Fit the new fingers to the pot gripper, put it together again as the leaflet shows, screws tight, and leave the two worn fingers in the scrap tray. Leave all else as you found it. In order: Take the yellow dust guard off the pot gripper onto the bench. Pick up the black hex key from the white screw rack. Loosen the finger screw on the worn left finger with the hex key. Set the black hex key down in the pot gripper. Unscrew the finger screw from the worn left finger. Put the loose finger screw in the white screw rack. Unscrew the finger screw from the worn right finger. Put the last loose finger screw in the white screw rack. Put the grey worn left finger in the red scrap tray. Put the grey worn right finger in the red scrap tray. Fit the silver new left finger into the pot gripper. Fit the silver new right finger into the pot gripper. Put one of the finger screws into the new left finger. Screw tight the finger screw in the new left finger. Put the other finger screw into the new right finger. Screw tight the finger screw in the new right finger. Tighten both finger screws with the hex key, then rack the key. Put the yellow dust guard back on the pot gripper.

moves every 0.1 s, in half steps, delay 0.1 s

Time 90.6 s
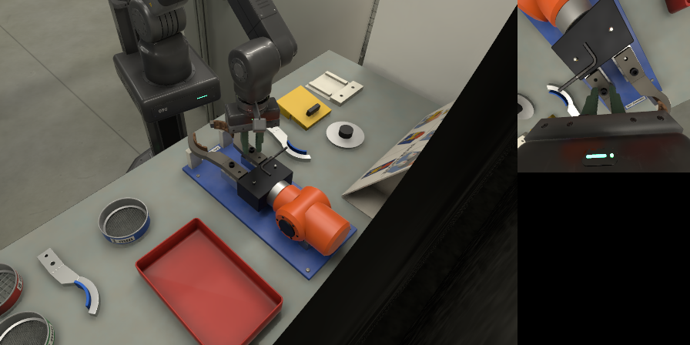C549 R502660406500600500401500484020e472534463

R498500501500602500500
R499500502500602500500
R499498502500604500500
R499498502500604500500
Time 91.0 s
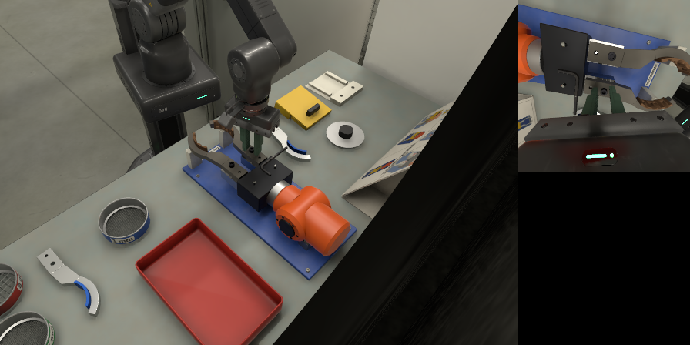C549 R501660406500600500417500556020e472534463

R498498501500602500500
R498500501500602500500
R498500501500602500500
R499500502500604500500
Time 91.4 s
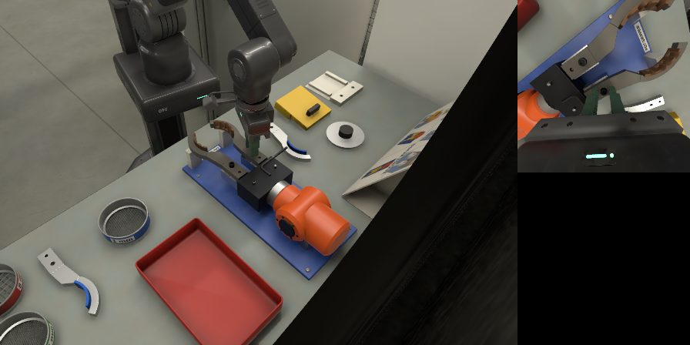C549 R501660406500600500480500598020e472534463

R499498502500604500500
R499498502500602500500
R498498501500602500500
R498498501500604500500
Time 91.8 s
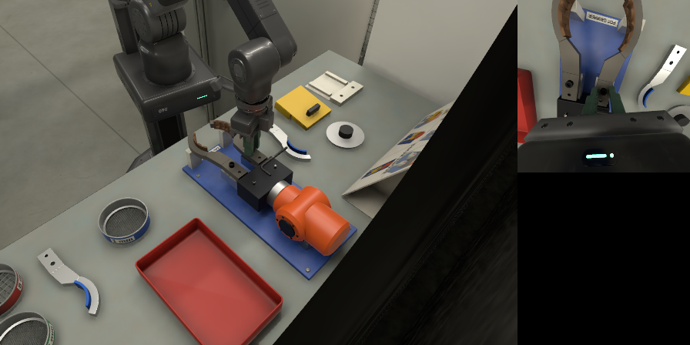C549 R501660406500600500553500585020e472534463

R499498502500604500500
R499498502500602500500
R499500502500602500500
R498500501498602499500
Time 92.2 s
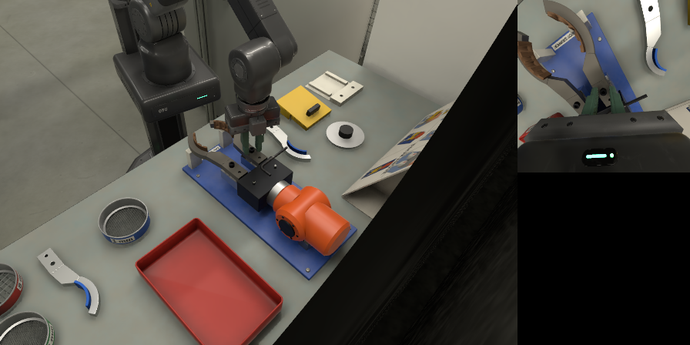C549 R501660406500600500597500524020e472534463

R498500501498604499500
R499498502501604498500
R499498502501602498500
R498498501500602500500
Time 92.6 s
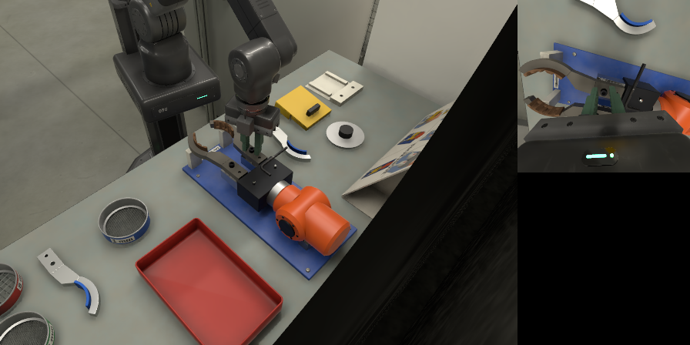C549 R501660406500600500586500449020e472534463

R498500501500604500500
R499500502500604500500
R499498502500602500500
R499498502498602499500
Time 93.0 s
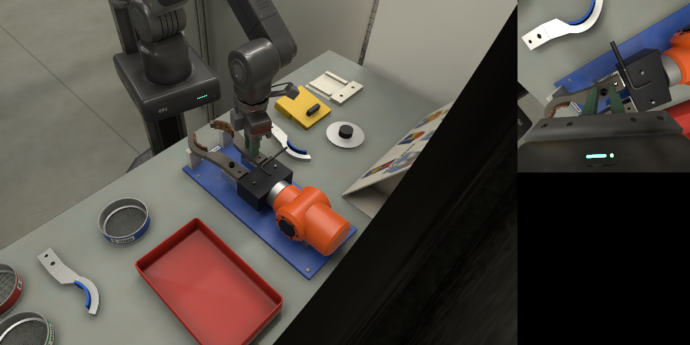C549 R501660406500600500527500404020e472534463

R498498501498600499500
R498500501500582500500
R499500502500558500500
R499498502500532500500
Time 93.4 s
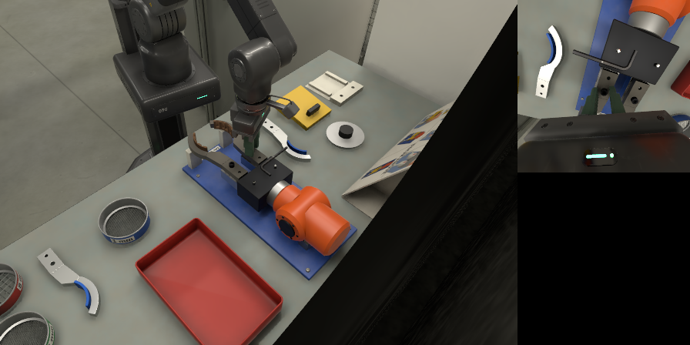C549 R501660406500600500458500409020e472534463

hold
hold
hold
R499500502500500500496
hold
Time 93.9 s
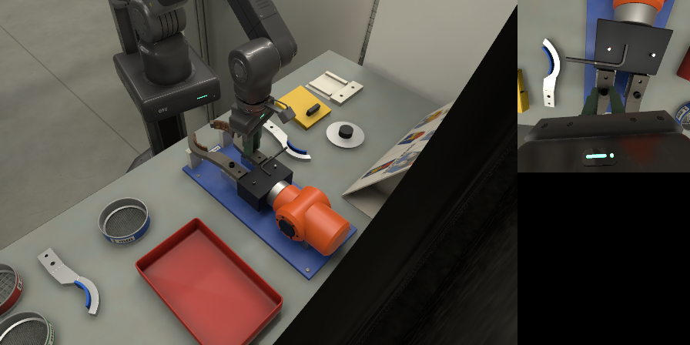C549 R502660406499600500446500416020e472534463

hold
R498498499
hold
R498498501500500500496
hold
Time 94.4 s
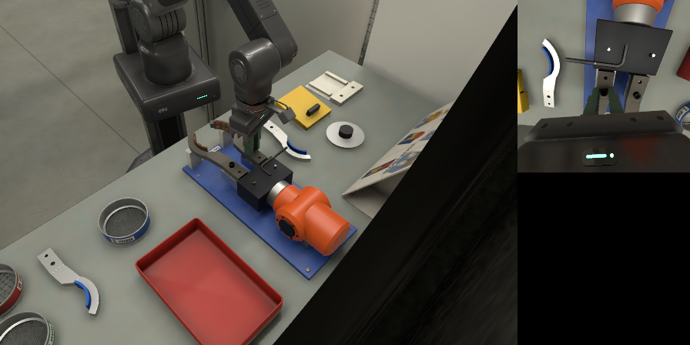C549 R502660406499600500446500416016e472534463

R499498504498500499497
hold
R499498502500500500497
R499498502502500501497
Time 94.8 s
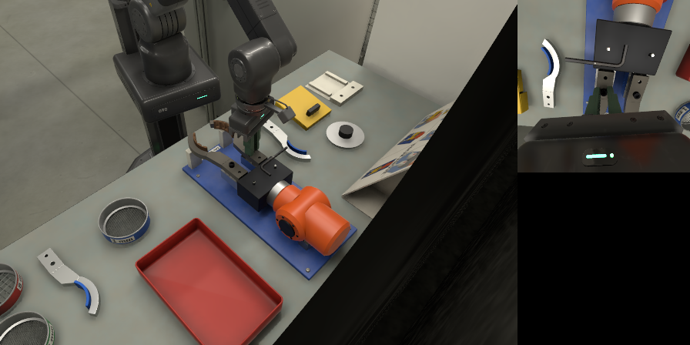C549 R502660406500600499446499416012e472534463

R499498502500500500497
R499498502500500500497
R499498502500500500497
R499498502500500500497
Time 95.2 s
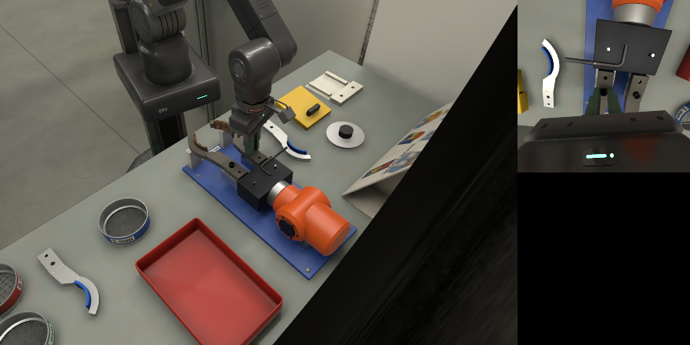C549 R502660406499600499446499416012e472534463

R499498502501488498497
R499498504500468500497
R498498501500442500505
R498498501500416500500
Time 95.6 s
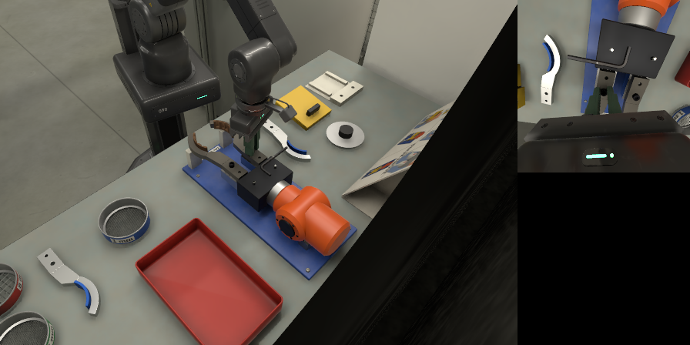C549 R502660406500600499455499411012e472534463

R498498501500402500500
R499498502500398500500
R499498502500398500500
R499498502500398500500
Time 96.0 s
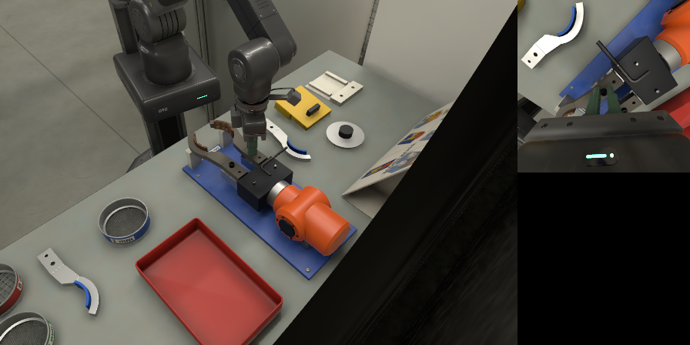C549 R501660406500600499521499402012e472534463

R499498502500398500500
R498498501500396500500
R498498501499396502500
R498498501499398502500
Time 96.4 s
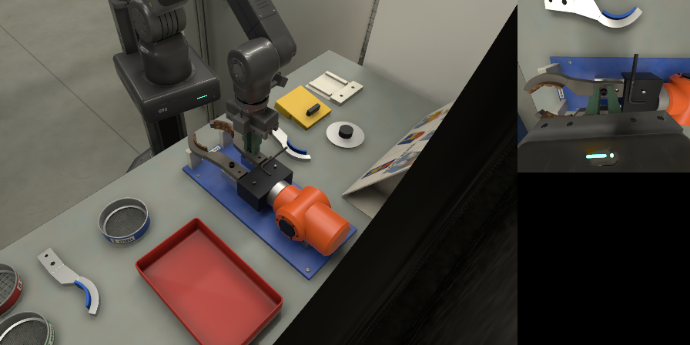C549 R501660406501600499583499445012e472534463

R499498502500398500500
R499498502500396500500
R499496502500396500500
R499496502500398500500
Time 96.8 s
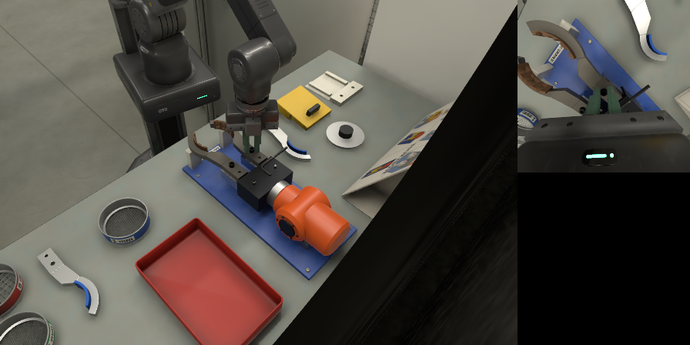C549 R501660406500600500598500518012e472534463

R499496502500398500500
R499496502500396500500
R499496502500396500500
R499496502500398500500
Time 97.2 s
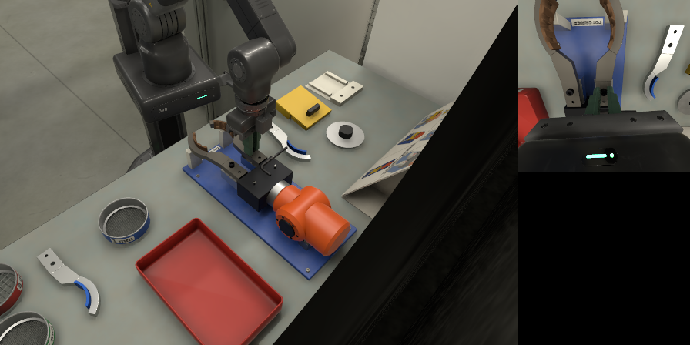C549 R501660406500600500558500581012e472534463

R499496502500398500500
R499496502500396500500
R499496502500396500500
R499496502500398500500
